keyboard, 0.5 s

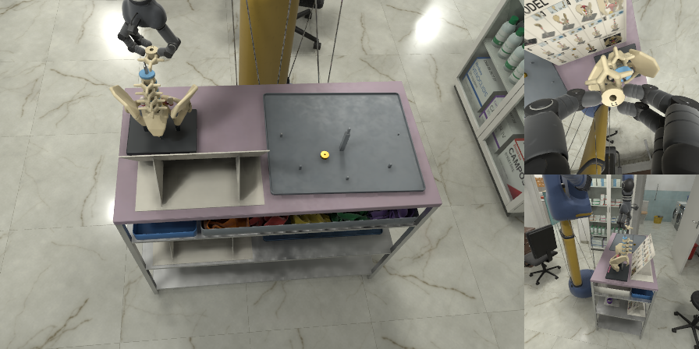R -245 875 894, 1 100 1, -96 1 29, 26, tips 0 -26 158, 15 26 160, -15 20 160. Base. Camera 2159, 5 86 51, 100 -6 0

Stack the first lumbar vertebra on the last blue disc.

> a23 f3 s5 q4 x15 thumb 0 -3 2 index 0 2 1 middle 0 1 1
